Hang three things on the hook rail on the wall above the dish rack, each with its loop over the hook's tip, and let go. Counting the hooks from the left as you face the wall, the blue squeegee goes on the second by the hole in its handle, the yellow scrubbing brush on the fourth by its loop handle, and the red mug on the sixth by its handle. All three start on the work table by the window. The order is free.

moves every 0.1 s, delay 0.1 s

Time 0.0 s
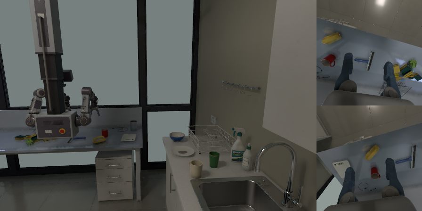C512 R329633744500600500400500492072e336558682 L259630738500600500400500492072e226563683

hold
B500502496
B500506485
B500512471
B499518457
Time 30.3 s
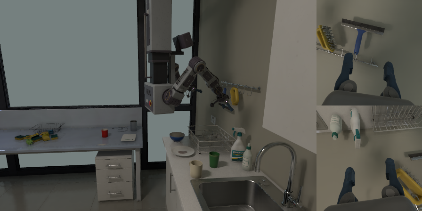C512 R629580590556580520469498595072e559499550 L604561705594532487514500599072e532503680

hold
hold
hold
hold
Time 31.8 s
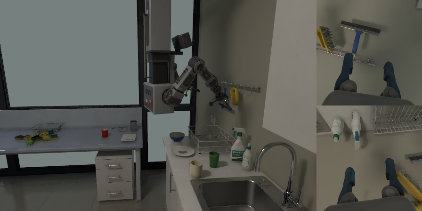C512 R628580595555582518469500595072e559499554 L599560710593534489512500599072e529502682

R499500500 B487520538
B484524545
B482528552
B480531558
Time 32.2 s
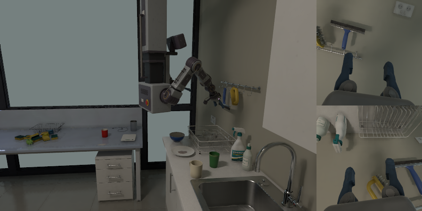C512 R620580618552582525457500590072e557499568 L577560729594534500500500600072e513502692

B478533563
B476536568
B474538573
B473540576
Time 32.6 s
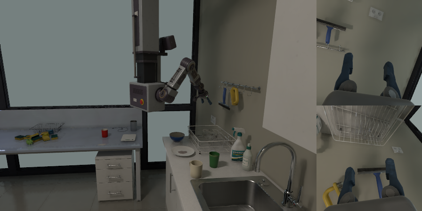C512 R602580654546582535440500580072e551499590 L538560753592534519480500598072e483502703

B472541578
B471541580
B471542581
B471542581
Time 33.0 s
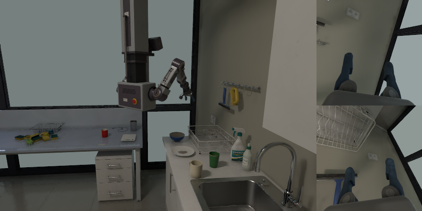C512 R570580690536582545422500563072e537499616 L484560771585534541457500590072e444502710

B471541580
B472540579
B473539576
B475538572
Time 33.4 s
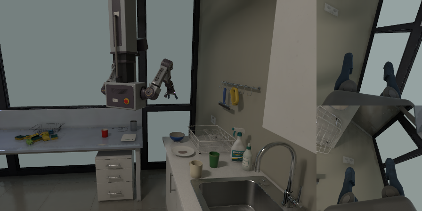C512 R531580718524582552409500542072e516499638 L428560776572534560436500577072e404502706

B476536567
B478533563
B480530557
B483527551
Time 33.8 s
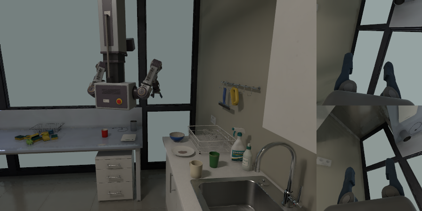C512 R494580733513582556403500523072e495499653 L381560769559534574422500562072e371502695

B485523544
B488519537
B491515529
B493511520
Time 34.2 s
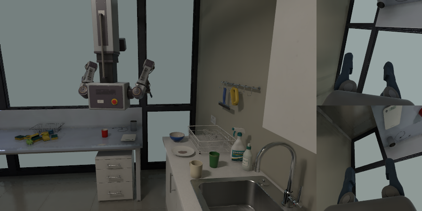C512 R470580739506582557401500510072e480499660 L353560760549534580414500552072e350502685

B496507512
B499503506
B502502506
B505503511
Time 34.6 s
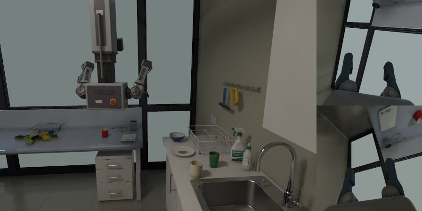C512 R463580740504582557400500507072e475499662 L346560757546534582413500549072e344502681

B508507520
B512510530
B515512538
B518515545
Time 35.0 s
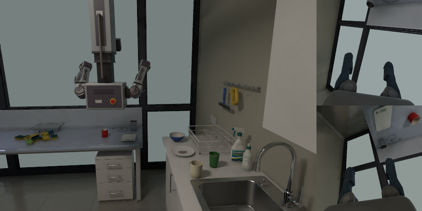C512 R452580749500582558400500500072e470499670 L334560757540534585409500542072e339502681

B520517551
B523519557
B525521563
B527523568
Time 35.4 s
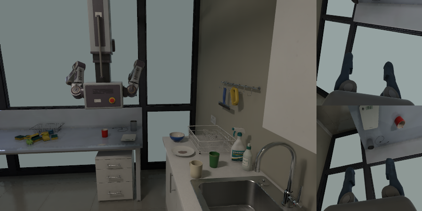C512 R424580766490582557401500483072e456499689 L306560755525534591404500527072e325502680

B528525573
B529526576
B530527578
B531527580
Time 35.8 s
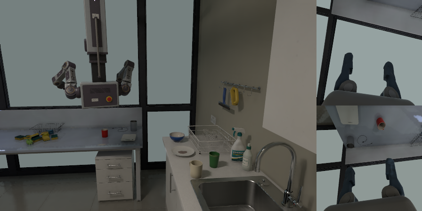C512 R381580781478582553408500461072e430499713 L268560744504534594400500504072e304502676

B531528581
B531528581
B531527580
B530526579
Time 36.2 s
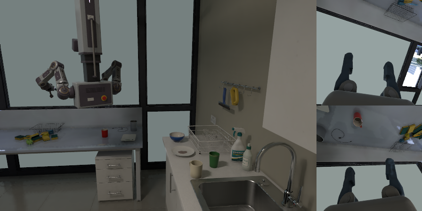C512 R331580786465582546420500440072e396499733 L232560722481534592402500479072e283502665

B529526576
B527525572
B524525568
B522523563
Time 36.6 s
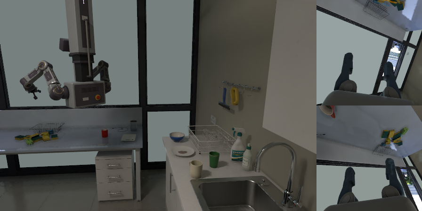C512 R286580779456582537436500423072e360499742 L203560694460534585409500458072e266502650

B521520557
B520517551
B518514544
B515512536
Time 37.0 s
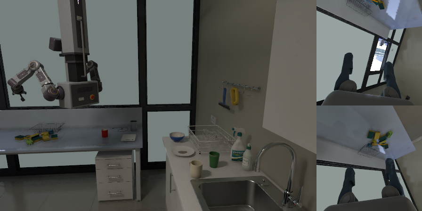C512 R254580767450582529450500413072e332499743 L187560669446534577418500443072e256502636

B511509529
B508507521
B505504513
hold
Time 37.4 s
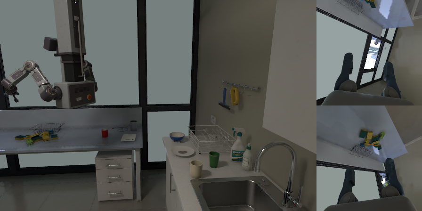C512 R239580760448582524457500410072e317499742 L181560657440534573423500436072e252502628

hold
hold
hold
hold
R500502500 L500502500
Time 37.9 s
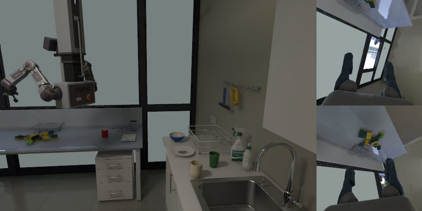C512 R239580760448582524458500409072e316499742 L181560656440534572423500436072e251502627

R500508500e500508500 L500508500e500508500
R500516500e500516500 L500516500e500516500
R500524500e500523500 L500524500e500524500
R500530500e498527501 L500530500e497528500
